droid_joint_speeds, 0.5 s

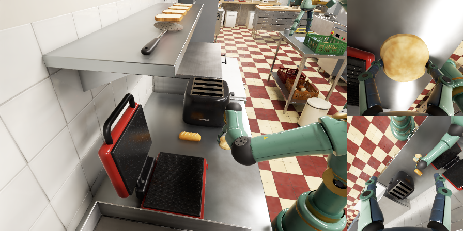R joints 138 6 -85 66 132 -115 -19, 301 33 1472, 0 0 -100, 0 100 0, 83, tips 0 -50 96, 0 49 97. L joints 50 36 -62 90 -123 90 -75, 402 145 990, 0 0 -100, -51 -86 -1, 58, tips 0 36 97, 0 -33 97. Torso joints 556. Camera -22 748 1609, 67 -48 -57, -58 -82 1

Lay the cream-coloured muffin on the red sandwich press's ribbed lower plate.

[0.00, 0.00, 0.00, 0.00, 0.00, 0.00, 0.00, 0.00, 0.000, 0.000, 0.000, 0.000, 0.000, 0.000, -0.09, 0.51, 0.17, -0.12, 0.24, -0.20, -0.62, 0.34, 0.000, 0.000, 0.000, 0.000, 0.000, 0.000, 0.000]
